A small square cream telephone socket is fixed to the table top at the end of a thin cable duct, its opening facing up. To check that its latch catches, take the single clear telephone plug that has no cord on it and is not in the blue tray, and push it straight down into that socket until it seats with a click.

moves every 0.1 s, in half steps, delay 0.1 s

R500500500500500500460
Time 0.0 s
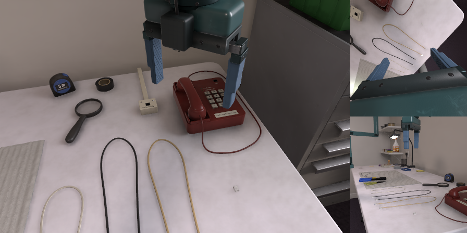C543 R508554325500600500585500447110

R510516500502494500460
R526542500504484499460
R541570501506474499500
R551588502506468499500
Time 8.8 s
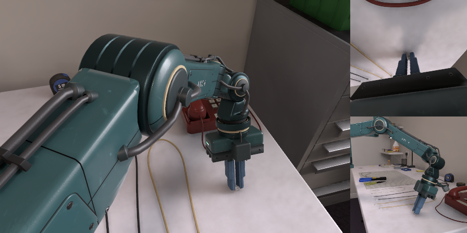C543 R534620324509591459598500521008

R500500500
hold
hold
hold
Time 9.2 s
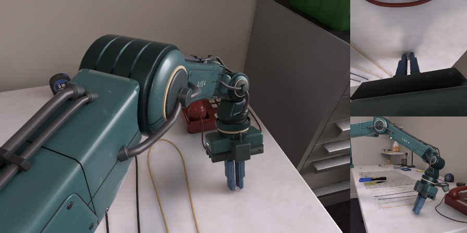C543 R534621324509591459598500521008

hold
hold
R500500500500500500515
R500500500500500500513
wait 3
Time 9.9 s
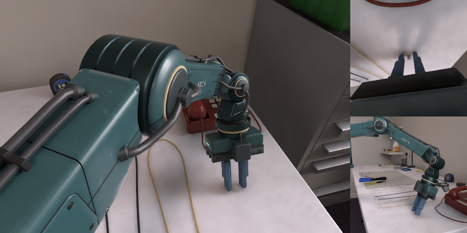C543 R534621324509591459598500521021

R504500501506498501500
R504498501517498503500
R502496500523500504500
R498496500530502507500
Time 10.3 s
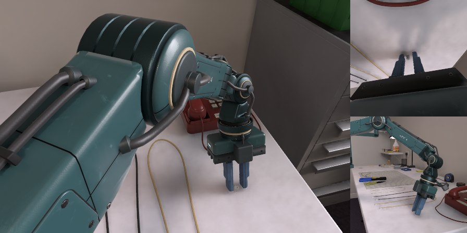C543 R534620324508593465598500522021

R498496500536500508500
R498496500540500510500
R498494502542500509500
R498496502542500509500
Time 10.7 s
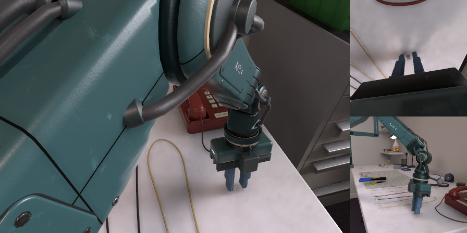C543 R534620324503599488598500522021

R500494502540500510500
R500496500540500510500
R500494500540500510500
R498496500540500510500
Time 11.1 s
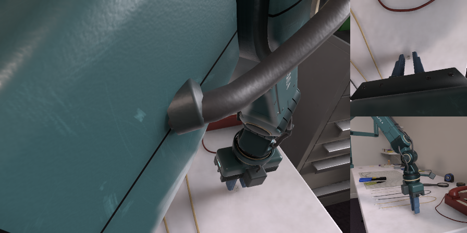C543 R534619325497599516598500521021

R500496502540500510500
R500496500530500507500
hold
hold
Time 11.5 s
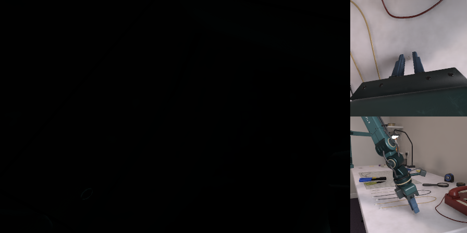C543 R534618325492592538598500521021

hold
R500504502500500500500
R500504502500500500495
R500504502
hold
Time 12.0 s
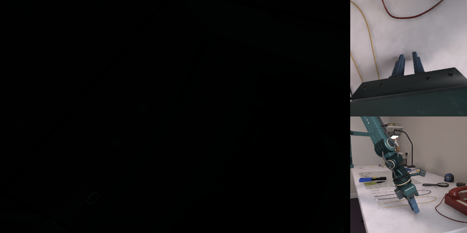C543 R534618325492592538598500521021

R500502500500500500505
R500500500500500500483
hold
hold
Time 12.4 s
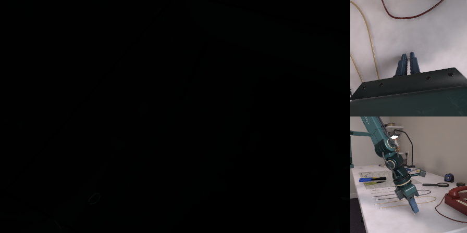C543 R534619325492592538598500521008

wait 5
R482474511
R462448525
R440434544
R429440559
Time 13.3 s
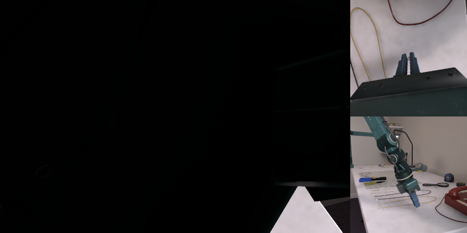C543 R529612328492592538598500521008

R421452572500498500500
R418462579
R419472585
R419482588
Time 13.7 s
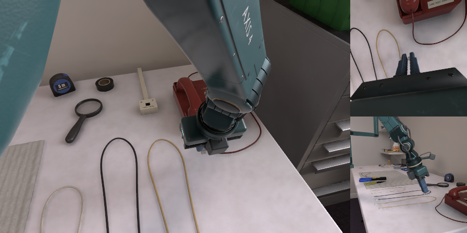C543 R514603342492592538598500522008

R422490592
R422496594
R427500595
R427506597
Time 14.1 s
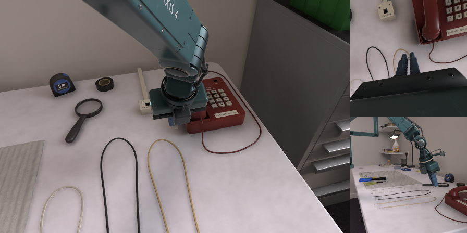C543 R498601360491592538598500522008

R433514598502498500500
R438520600
R446524592
R457526582500500500500
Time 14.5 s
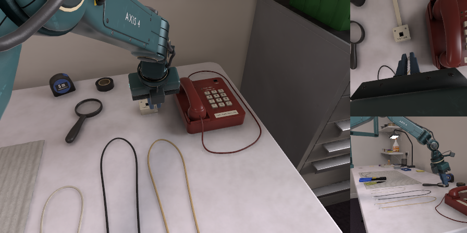C543 R485604380491592538597500523008

R469528572
R478530562
R488524549
R494514525
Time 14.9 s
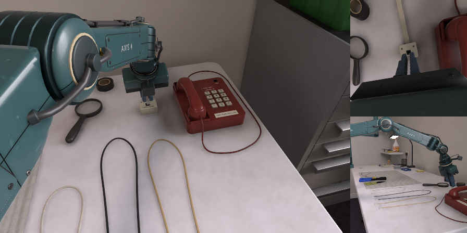C543 R480610393491592537597500523008

hold
hold
hold
hold
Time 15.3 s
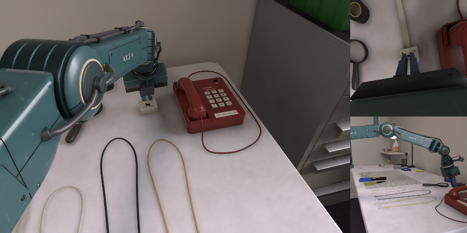C543 R479611395491592538597500523008

hold
R500504502
R499508504
R498510502
R498508502
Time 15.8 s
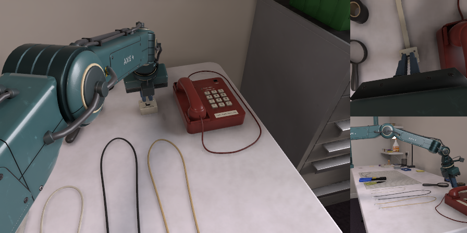C543 R479612396491592538597500523008

R500510500
R500510500
R500508500
R500508500
